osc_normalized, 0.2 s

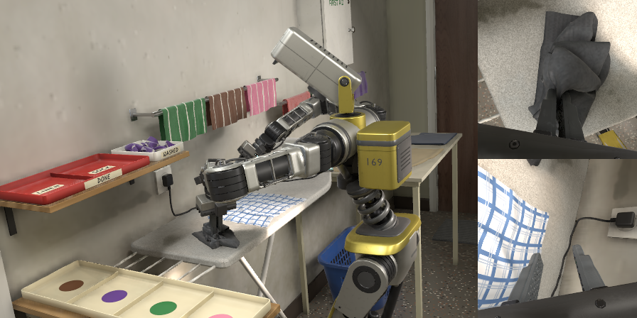R 473 -18 1008, 57 48 -67, 51 43 74, 40. L 374 257 930, 26 -16 -95, -54 -84 0, 5. Base. Camera -568 1483 1513, 55 -80 -24, -84 -54 -10

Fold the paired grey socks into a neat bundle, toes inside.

[0.000, 0.000, 0.000, 0.000, 0.000, 0.000, 0.27, -0.009, 0.000, 0.023, 0.000, 0.000, 0.000, 1.00, 0.000, 0.000, 0.000]
